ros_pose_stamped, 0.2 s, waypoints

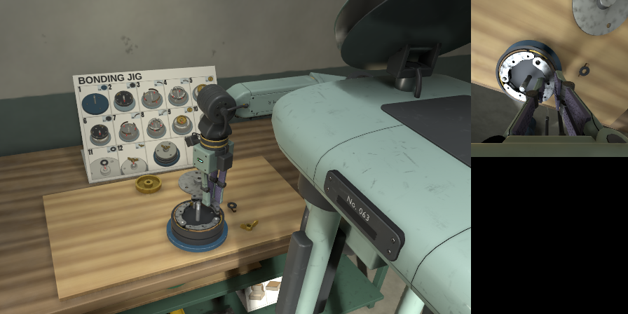R 505 142 97, 0 0 -100, 43 -90 0, 16. Base. Camera -271 462 726, 77 -37 -52, -39 -92 8
pose: {position: {x: 0.5053, y: 0.1424, z: 0.0967}, orientation: {x: 0.976, y: 0.218, z: -0.002, w: 0.001}}
gripper: {position: 0.0163}
base: {forward: 0.0000, left: 0.0000, turn_left: 0.000}

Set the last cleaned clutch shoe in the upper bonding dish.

pose: {position: {x: 0.5043, y: 0.1424, z: 0.0957}, orientation: {x: 0.976, y: 0.218, z: 0.002, w: 0.002}}
gripper: {position: 0.0000}
base: {forward: -0.0001, left: 0.0001, turn_left: 0.000}
